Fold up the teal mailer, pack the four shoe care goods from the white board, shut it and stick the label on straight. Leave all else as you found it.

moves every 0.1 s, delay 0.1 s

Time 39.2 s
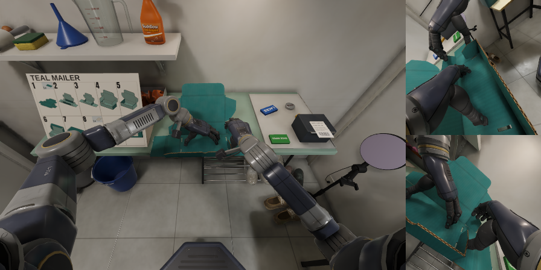C549 R528628354493589546485454587063t514507624i521585625m504585625r488586621l473588609e588627257 L498642355499600501400499493096t515519619i521384618m501380616r487382615l472385595e416586304 E500549

R542500486501487501500e549473466
R544506478502488501500t501500500e548466456 L497506496
R535514472502489501500t500499500 L489500498499499503500
R526524471502491501500 L480493499499497503500
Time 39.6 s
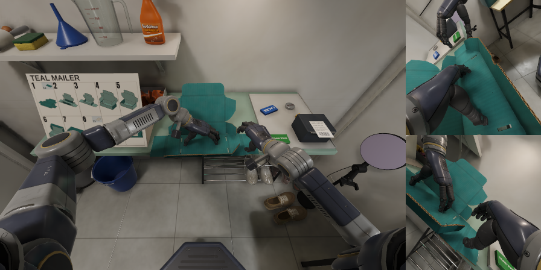C549 R543629347484587546470451582061t516509624i521585625m504585625r488586621l473588609e604617244 L497642354498600500400498493096t515518619i521384618m502380616r487382615l472385595e415586304 E500549

R515533481501495501500 L471495497
R507537492501498501500 L469501494t500506497i500498499m500501501e479500487
R502524498 L480508496500500500500e488502492
R501508499 L493510499
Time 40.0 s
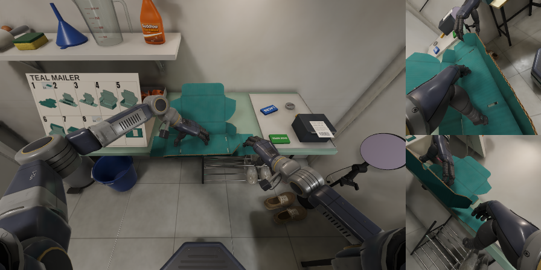C549 R549643341479586547465448578062t516509624i521585625m504585625r488586621l473588609e611609230 L486641353497600500401497490096t515520619i521385618m504381618r487382615l472385595e408586300 E500549

L499509499
hold
Lm500504503
L499507499
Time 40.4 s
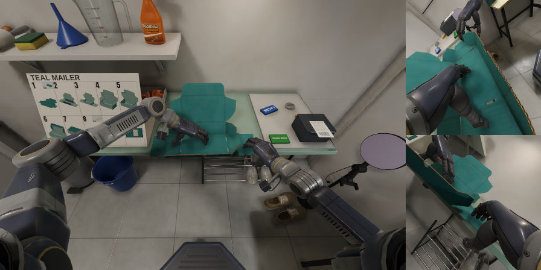C549 R549643341479586547465448578062t516509624i521585625m504585625r488586621l473588609e611609231 L486642354499600501401499490096t515523617i521383618m504380617r487382615l472385595e407587299 E500549

Li501500500m499504504
R500500500e493507497 Lm499505504
Re487514493
Re484517491 Lm499506503
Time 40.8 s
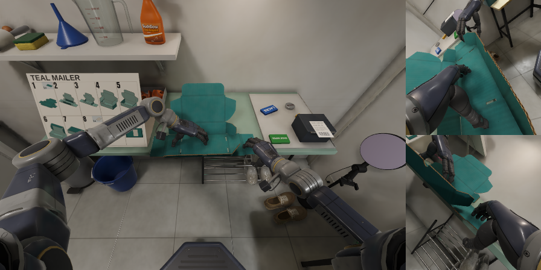C549 R549644341479586547465449579062t516509624i521585625m504585625r488586621l473588609e610610230 L486642354500600501400500490096t515523617i522383618m505380618r487382615l472385595e406587299 E500549

Re481518491 Lm499506503
Re478520491 Li499500500m499507504
Re475521492
R499499510e480518505 Lm498507504
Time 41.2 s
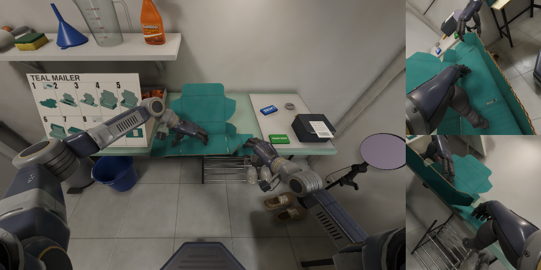C549 R549644341479586547465449578062t516509624i521585625m504585625r488586621l473588609e601618226 L486642354500600501400500490096t515523617i521383618m505381618r487382615l472385595e407587299 E500549

R499497524
R500490525500498500500 Lm499508503
R500478515500495500500
R496469507500491500500 Lm498508503
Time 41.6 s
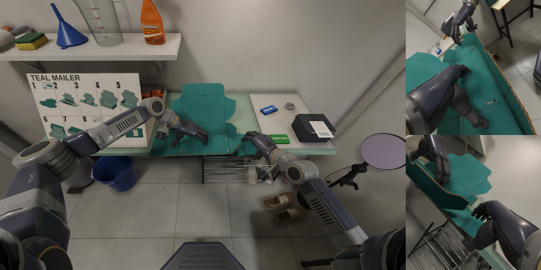C549 R549641349478586546463449578062t516508624i521585625m504585625r488586621l473588609e598622233 L486642354501600501400501490096t515523617i521383618m504381618r487382615l472385595e407587298 E500549

R489466504501488500500t499500500 Lm498508503
R483468503501486500500t499501500
R478470502501485501500t499502500 Lm500509504
R473475500501484501500t499503500
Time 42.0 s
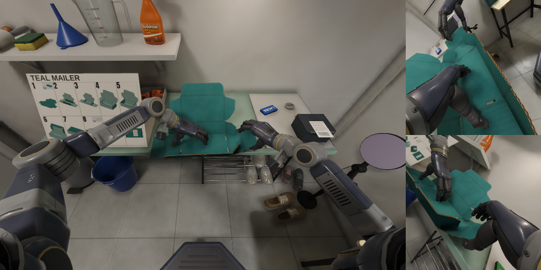C549 R545629351471586542451449571065t516506624i521585625m504585625r488586621l473588609e609612244 L486642354500600501400501490096t515523617i521383618m503382618r487382615l472385595e406587299 E500549

R470479498502484502500t499504500
R468485497503484503500t499505500
R466490496504484505500t501505501
R466494497504487506500t501505501 Lm501510504
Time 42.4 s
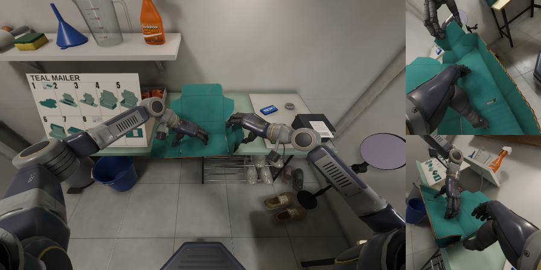C549 R530619350458583536436445553064t513506624i521585625m504585625r488586621l473588609e610607255 L486642354500600501401501490096t515523617i521383618m503382618r487382615l472385595e406587299 E500549

R468498498504490507500t502504501
R469503499504492507500t502504500e482516509
R469508499504494506500t502505500e482516507
R488504498502498502500t503507500e493507501
